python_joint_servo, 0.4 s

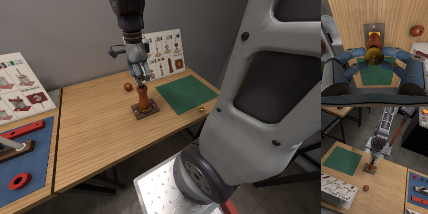R joints -6 2 119 0 59 6, 696 40 208, -1 0 -100, 100 0 -1, 31, tips 18 -25 130, 18 23 130, -18 22 130, -18 -24 130. Torso joints 355. Camera 299 153 483, 57 -31 -76, -48 -88 0
arm.servo_j([-0.100, 0.036, 2.074, 0.003, 1.037, 0.101])
arm.gripper.move(0.031)
arm.move_thumb(0.018, -0.025, 0.130)
arm.move_index(0.018, 0.023, 0.130)
arm.move_middle(-0.018, 0.022, 0.130)
arm.move_ring(-0.018, -0.024, 0.130)
torso.move(0.355)

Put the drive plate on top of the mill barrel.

arm.servo_j([-0.101, 0.039, 2.083, 0.003, 1.024, 0.102])
arm.gripper.move(0.017)
arm.move_thumb(0.018, -0.024, 0.129)
arm.move_index(0.018, 0.019, 0.129)
arm.move_middle(-0.018, 0.019, 0.129)
arm.move_ring(-0.018, -0.018, 0.127)
